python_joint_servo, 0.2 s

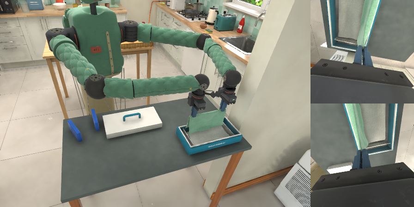R joints 85 -2 -86 68 83 -92 -8, 830 274 161, 1 -1 -100, 98 -22 1, 4. L joints 85 56 -86 85 87 -89 -73, 872 459 161, 0 0 -100, -98 22 0, 5. Torso joints 722. Base. Camera 1418 -381 876, -66 44 -61, 52 85 4
right.servo_j([1.485, -0.035, -1.505, 1.189, 1.448, -1.598, -0.134])
right.gripper.move(0.004)
left.servo_j([1.488, 0.969, -1.504, 1.489, 1.513, -1.560, -1.274])
left.gripper.move(0.005)
torso.move(0.722)
base.move(0.000, 0.000, 0.000)

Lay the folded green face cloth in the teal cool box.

right.servo_j([1.470, -0.033, -1.520, 1.191, 1.442, -1.579, -0.132])
right.gripper.move(0.001)
left.servo_j([1.467, 0.973, -1.508, 1.494, 1.505, -1.539, -1.272])
left.gripper.move(0.003)
torso.move(0.721)
